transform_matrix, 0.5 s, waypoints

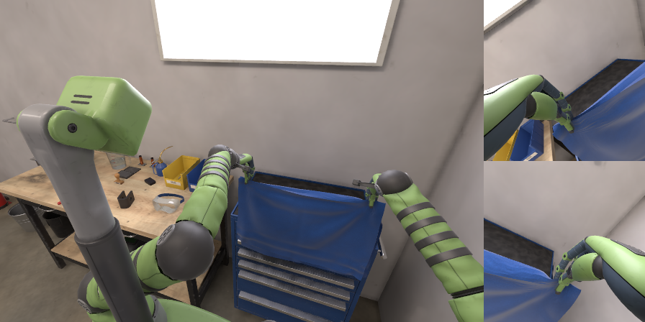R 593 -491 1242, 31 -5 -95, 94 -16 31, 0, tips 14 26 147, 26 40 142, 5 41 144. L 592 -17 1241, 31 -5 -95, -93 17 -31, 1, tips 15 -26 147, 23 -42 144, 7 -42 143. Camera -174 -262 1761, 83 29 -48, 33 -94 -1
right matrix: 0.172 0.935 0.309 0.593 0.985 -0.164 -0.054 -0.491 0.000 0.313 -0.950 1.242; gripper: 0.000; thumb: 0.014 0.026 0.147; index: 0.026 0.040 0.142; middle: 0.005 0.041 0.144
left matrix: -0.175 -0.935 0.309 0.592 -0.984 0.168 -0.050 -0.017 -0.006 -0.313 -0.950 1.241; gripper: 0.001; thumb: 0.015 -0.026 0.147; index: 0.023 -0.042 0.144; middle: 0.007 -0.042 0.143

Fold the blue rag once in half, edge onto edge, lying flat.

right matrix: 0.172 0.915 0.365 0.717 0.985 -0.160 -0.063 -0.489 0.001 0.370 -0.929 1.189; thumb: 0.017 0.057 0.144; index: 0.019 0.028 0.136; middle: 0.005 0.031 0.138
left matrix: -0.173 -0.914 0.366 0.716 -0.985 0.162 -0.062 -0.016 -0.003 -0.372 -0.928 1.188; gripper: 0.000; thumb: 0.017 -0.057 0.144; index: 0.017 -0.025 0.134; middle: 0.006 -0.033 0.138
